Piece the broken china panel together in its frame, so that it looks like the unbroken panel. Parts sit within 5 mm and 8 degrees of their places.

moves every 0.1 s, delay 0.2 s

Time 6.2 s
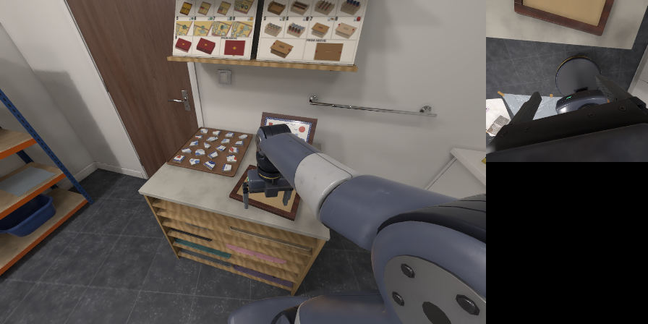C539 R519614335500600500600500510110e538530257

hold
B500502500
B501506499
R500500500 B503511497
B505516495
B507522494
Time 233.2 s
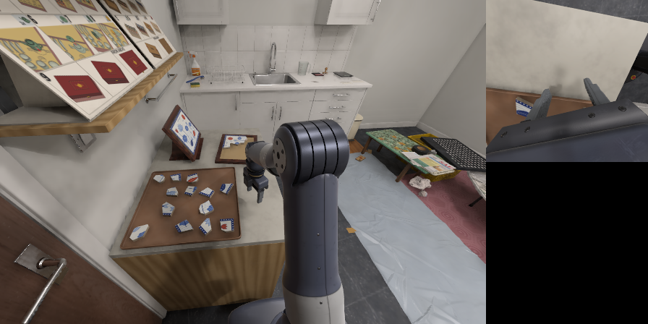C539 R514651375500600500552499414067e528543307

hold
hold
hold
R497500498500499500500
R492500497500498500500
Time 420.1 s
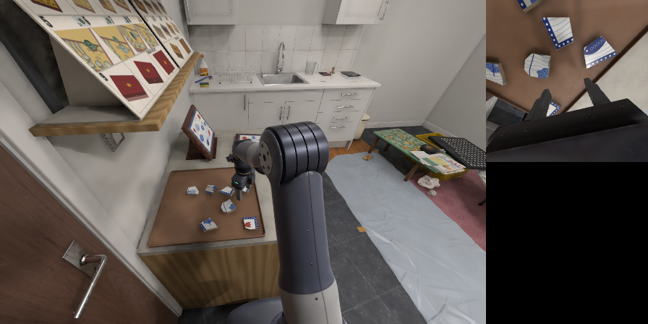C539 R497651380501600500546500589068e518549312

R455501511500489501500
R455501512501489501500
R454502513501489501500
R457502514500489500500
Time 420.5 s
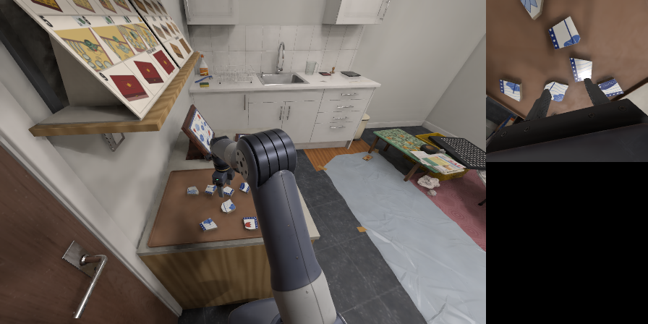C539 R476652385501600500530500595068e508556318

R458504515500489500500
R458506514500490501500
R461508511500493501500
R468509509501496501500
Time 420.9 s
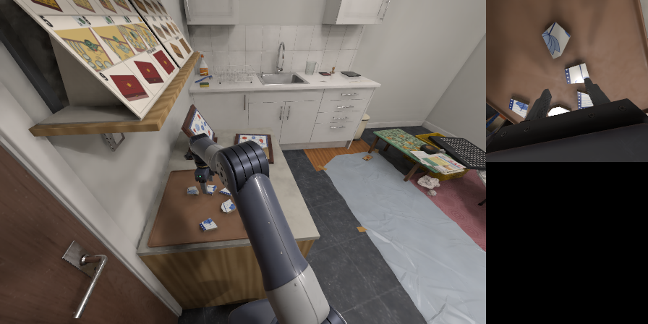C539 R456654392501600500513500599068e497570324

R477509507
R484509505
R491510503500500500500
R496510501
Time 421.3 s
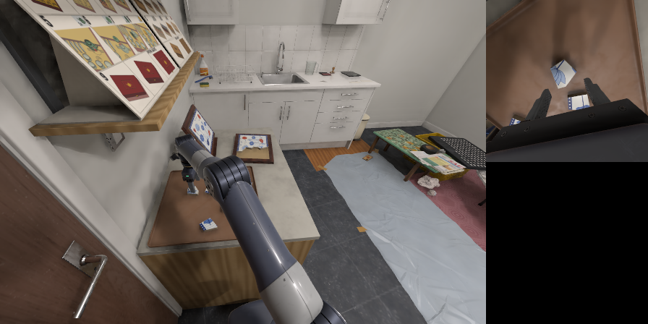C539 R443658395500600500508500600068e490581328

R499506500
hold
hold
R501499499
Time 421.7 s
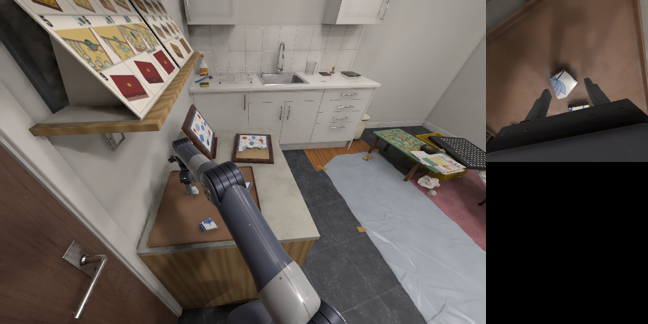C539 R441662396501600500508500600068e489584329

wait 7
R501500499
R501501499
R501503498
R501504498
R501504498
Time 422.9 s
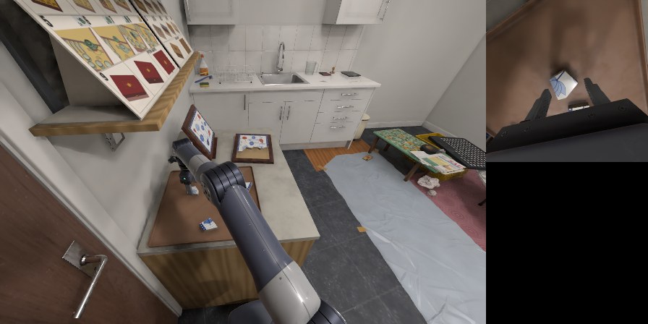C539 R441662396501600500508500600068e489584329

R501505498
R501504499
R500503499
R500502499
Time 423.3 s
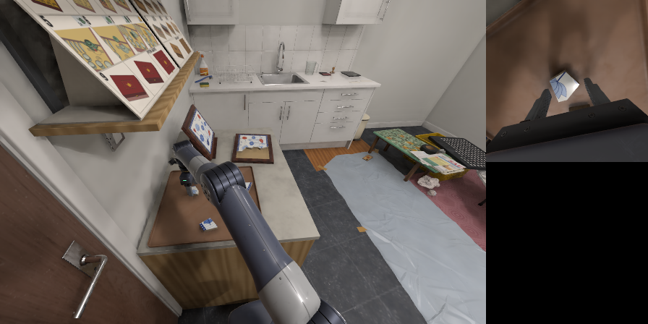C539 R441665396501600500508500600068e489585329

R501502499
R501501500
hold
hold
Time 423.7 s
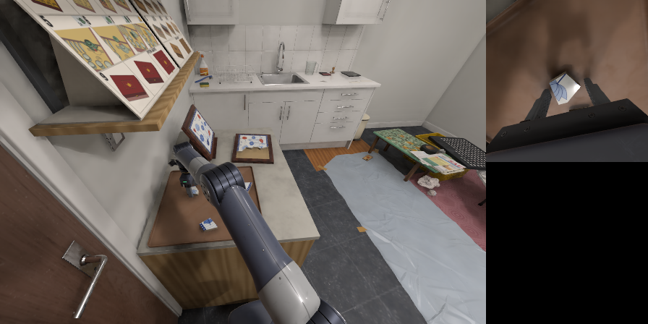C539 R441666396501600500508500600068e488586329

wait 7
R501499499500500500473
hold
hold
hold
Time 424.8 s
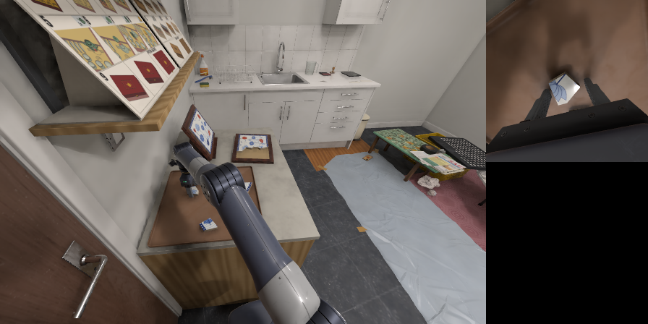C539 R441666396501600500508500600062e488586329

hold
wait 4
R501499499
R502499498
R502498498
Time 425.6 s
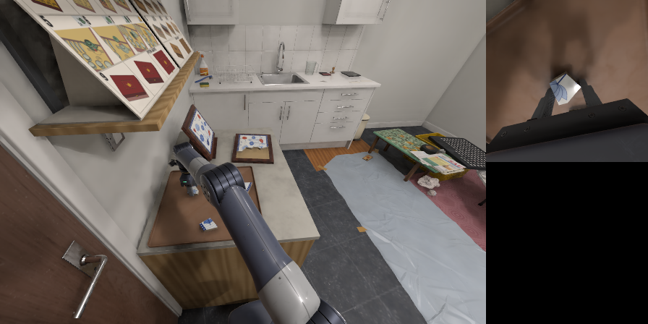C539 R441666396501600500508500600051e488586329

R501497499
R501496499
R501495499
R501493499
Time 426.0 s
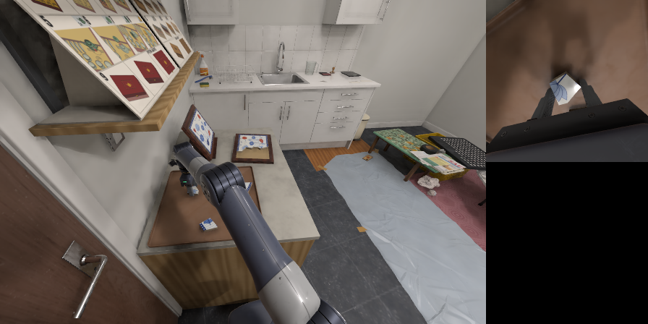C539 R441666395501600500508500600051e489585329

R501493499
R501491499
R501490499
R501488499
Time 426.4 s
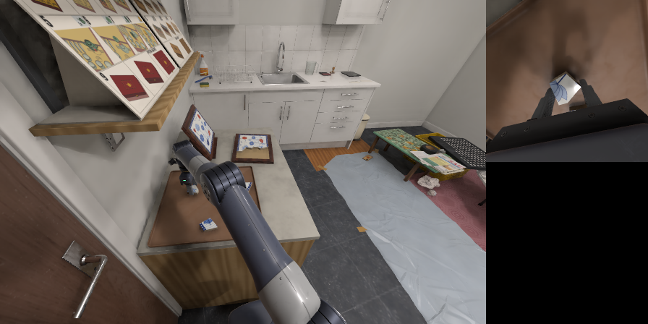C539 R441663395501600500508500600051e489584328

R502486499
R504484499
R507485499500501500500
R511486498500505500500
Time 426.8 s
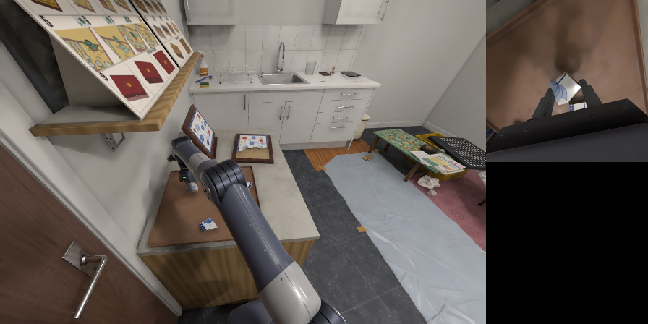C539 R442657395501600500508500600051e490581327

R515486497500509500500
R519488496500513500500
R521491494500515500500
R524494493500516500500
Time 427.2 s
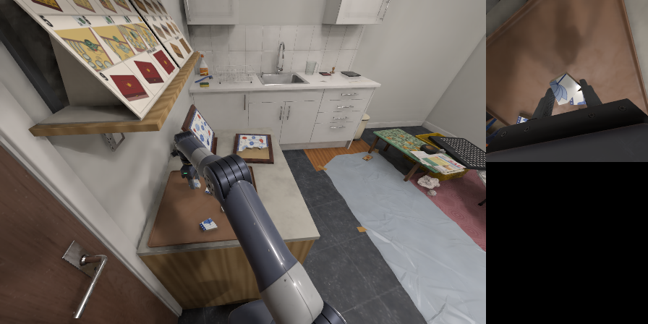C539 R448652394501600500520500598051e494574326

R526496494500517500500
R528497494500518500500
R528497494500518500500
R528497493500518500500
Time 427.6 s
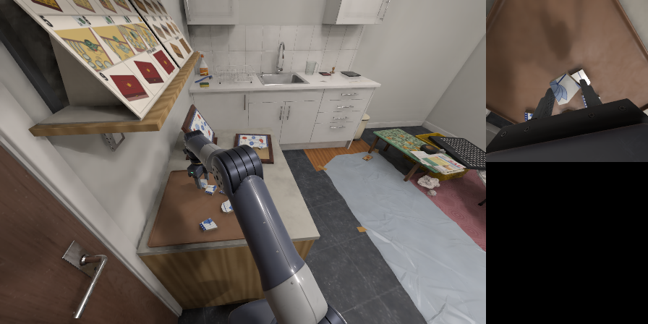C539 R459651392501600500545500589051e500566323

R527497493500518500500
R527497494500518500500
R528498494500518500500
R528499493500518500500
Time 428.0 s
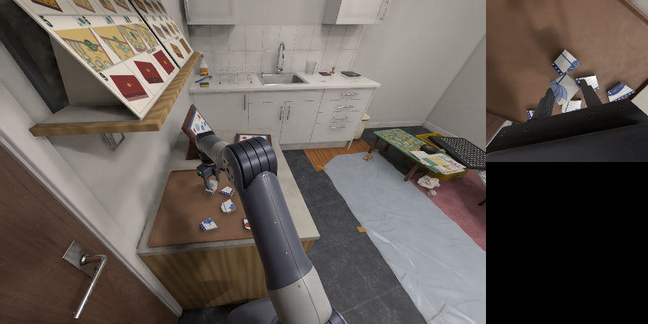C539 R470650389500600500568500573051e506559320

R527499492500518500500
R527498493500518500500
R527497493500518500500
R527499492500518500500
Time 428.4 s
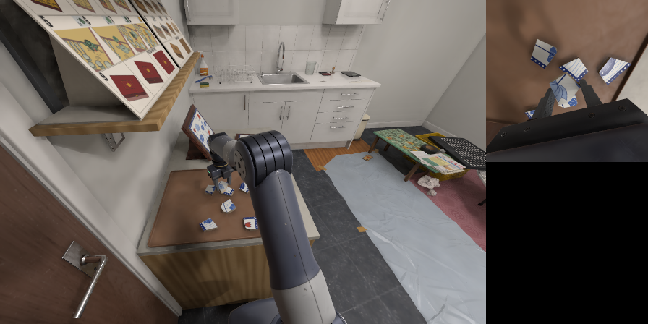C539 R482650387500600500585500552051e513554317

R527500492500518500500
R528500493500518499500
R528500494500518499500
R528501494500518500500
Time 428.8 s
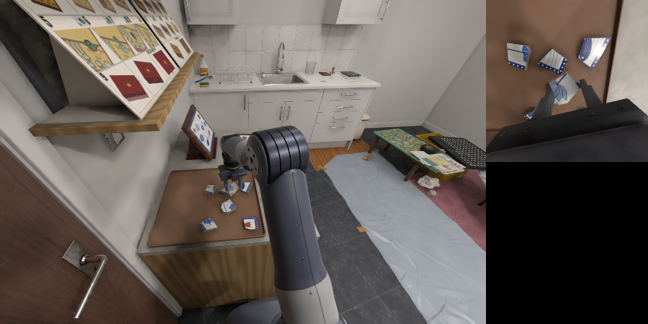C539 R494650384501600500596499526051e518550314

R527501494500518500500
R526499494500518500500
R526497495501518500500
R527499495500518500500
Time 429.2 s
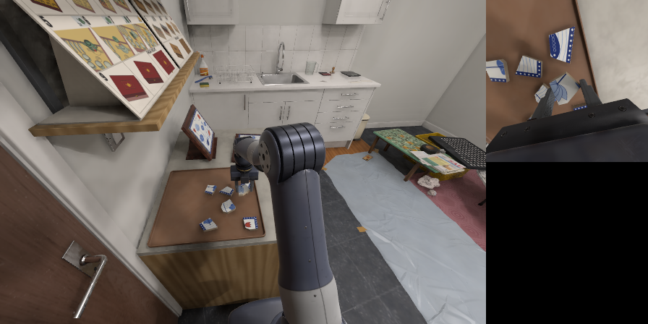C539 R505651382501600500600499499051e523547312

R527500494500518500500
R524500494500516500500
R521500495500514500500
R518500497500512500500
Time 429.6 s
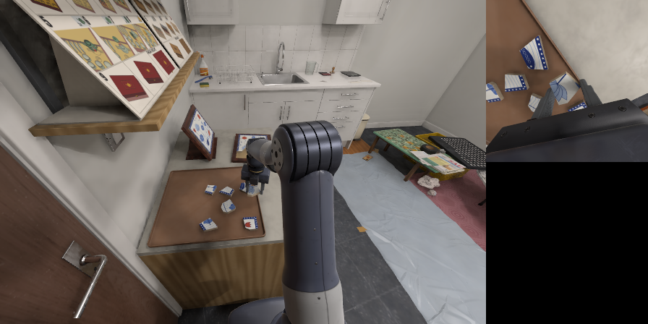C539 R517651379500600500596500472051e528545310

R515500497500510500500
R512499497500508499500
R509498498500506499500
R506498498500504500500
